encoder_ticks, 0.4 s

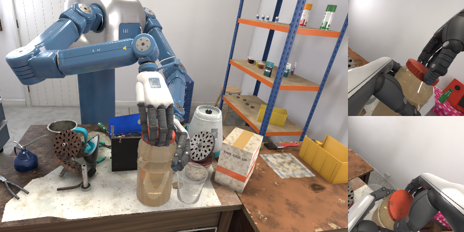R joints 52 60 -43 102 40 -89 65, 779 -513 1047, 1 1 -100, 80 -60 0, 104, tips 20 3 177, 30 129 179, 6 129 178, -18 127 173, -39 129 154. L joints 54 -14 -75 49 0 -7 121, 781 -504 948, -5 -94 -35, -99 10 -13, 133, tips 21 12 176, 30 -147 177, 5 -138 178, -18 -134 172, -39 -135 152. Torso joints 429. Camera 1169 -1088 1436, -46 78 -43, 83 54 10
2639,2734,1555,3208,2509,1033,2783,104,20,3,177,30,129,179,6,129,178,-18,127,173,-39,129,154,2664,1887,1193,2603,2049,1970,3421,133,21,12,176,30,-147,177,5,-138,178,-18,-134,172,-39,-135,152,429

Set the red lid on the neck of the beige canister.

2685,2613,1543,3128,2377,758,3066,89,25,32,176,28,116,179,7,122,177,-18,127,173,-39,129,154,2660,1887,1197,2606,2043,1967,3418,118,21,-22,181,29,-127,182,6,-122,178,-18,-134,172,-39,-135,152,429
